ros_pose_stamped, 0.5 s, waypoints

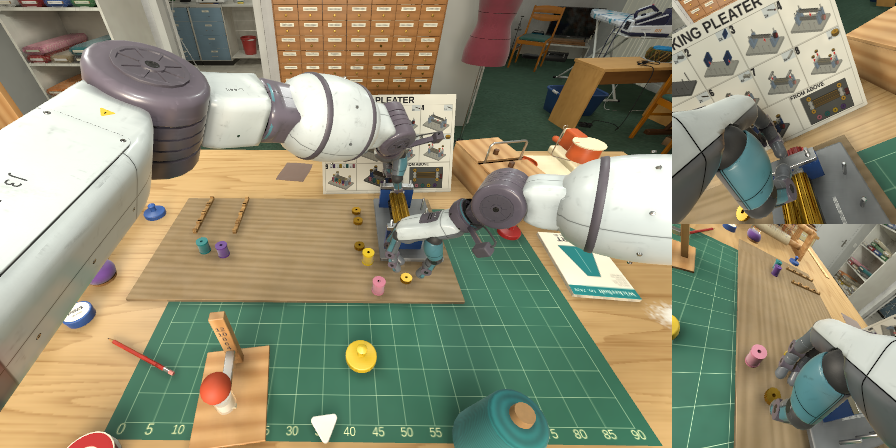R 642 -166 61, 0 0 -100, 50 87 0, 30, tips 22 32 153, 33 83 155, 9 83 154. L 911 -169 94, -3 -17 -99, -100 -5 4, 3, tips 25 -41 134, 28 -71 135, 9 -56 79. Base. Head 0 41. Camera 194 0 584, 75 0 -66, 0 -100 0
right_pose: {position: {x: 0.6417, y: -0.1661, z: 0.0608}, orientation: {x: 0.260, y: 0.966, z: 0.002, w: 0.001}}
right_gripper: {position: 0.0305}
right_thumb: {thumb_x: 0.0217, thumb_y: 0.0324, thumb_z: 0.1534}
right_index: {index_x: 0.0333, index_y: 0.0833, index_z: 0.1547}
right_middle: {middle_x: 0.0088, middle_y: 0.0831, middle_z: 0.1545}
left_pose: {position: {x: 0.9106, y: -0.1687, z: 0.0942}, orientation: {x: 0.722, y: -0.687, z: 0.046, w: 0.071}}
left_gripper: {position: 0.0025}
left_thumb: {thumb_x: 0.0250, thumb_y: -0.0407, thumb_z: 0.1337}
left_index: {index_x: 0.0283, index_y: -0.0710, index_z: 0.1349}
left_middle: {middle_x: 0.0089, middle_y: -0.0562, middle_z: 0.0789}
base: {forward: 0.0000, left: 0.0000, turn_left: 0.000}
head: {pan: 0.000, tilt: 0.722}

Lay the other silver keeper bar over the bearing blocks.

right_pose: {position: {x: 0.6394, y: -0.1662, z: 0.0451}, orientation: {x: 0.255, y: 0.967, z: -0.002, w: 0.002}}
right_gripper: {position: 0.0303}
right_thumb: {thumb_x: 0.0217, thumb_y: 0.0325, thumb_z: 0.1534}
right_middle: {middle_x: 0.0095, middle_y: 0.0830, middle_z: 0.1545}
left_pose: {position: {x: 0.9097, y: -0.1686, z: 0.0917}, orientation: {x: 0.722, y: -0.687, z: 0.047, w: 0.071}}
left_gripper: {position: 0.0000}
left_thumb: {thumb_x: 0.0263, thumb_y: -0.0530, thumb_z: 0.1281}
left_index: {index_x: 0.0294, index_y: -0.0590, index_z: 0.1279}
left_middle: {middle_x: 0.0089, middle_y: -0.0563, middle_z: 0.0789}
head: {pan: 0.000, tilt: 0.724}
